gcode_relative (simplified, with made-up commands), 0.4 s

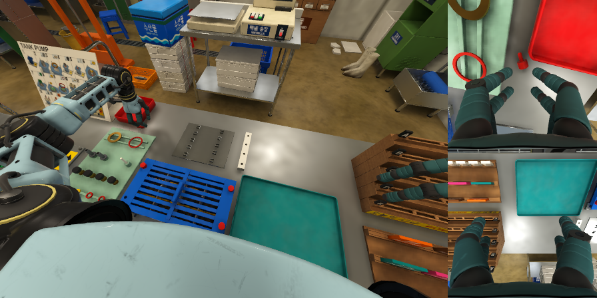R 283 -312 312, 0 0 -100, 0 100 0, 112, tips 19 -66 131, 19 66 131, -19 66 131, -19 -66 131. L 503 512 52, -1 6 -100, 98 22 0, 30, tips 19 23 131, 19 -23 131, -19 -23 131, -19 23 131. Base. Camera 125 18 573, 52 14 -84, 25 -97 0

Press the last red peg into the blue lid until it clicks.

T2 G91 G1 X-0.5 Y1.1 Z-23.2 A0.0 B0.0 C0.0 S30.5
